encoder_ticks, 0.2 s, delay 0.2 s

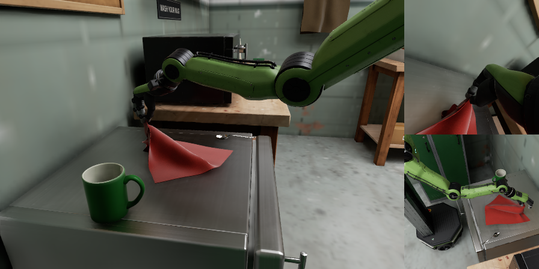R joints 41 23 56 -51 21, 705 -435 101, 19 -13 -97, 85 -47 23, 9, tips 7 42 123, 21 45 124, 4 87 125, -12 87 121. Torso joints 775. Camera 389 282 354, 18 -91 -37, -98 -19 -2
2511,2309,2690,1464,2283,9,7,42,123,21,45,124,4,87,125,-12,87,121,775

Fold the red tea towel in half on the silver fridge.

2508,2340,2606,1603,2328,0,16,51,120,21,41,122,4,87,125,-12,87,121,775
